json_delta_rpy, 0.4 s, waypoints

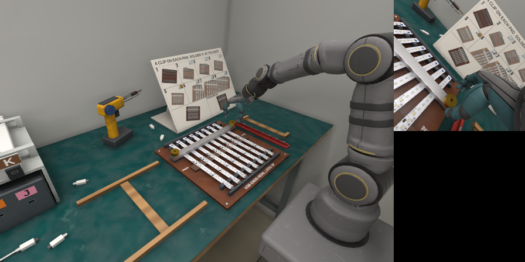R 503 -94 56, 0 0 -100, 100 6 0, 47, tips 12 10 104, 18 69 105, 3 69 106. Base. Camera 58 531 450, 62 -59 -52, -68 -73 2

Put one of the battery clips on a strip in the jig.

{"arm": {"position": {"x": 0.2, "y": 0.0, "z": 4.8}, "rotation": {"roll": -0.3, "pitch": 0.4, "yaw": 44.7}, "thumb": {"thumb_x": 0.2, "thumb_y": 0.4, "thumb_z": -0.2}, "index": {"index_x": 0.0, "index_y": 0.1, "index_z": 0.0}, "middle": {"middle_x": 0.0, "middle_y": -0.1, "middle_z": 0.0}}, "base": {"forward": -0.1, "left": -0.3, "turn_left": 0.0}}
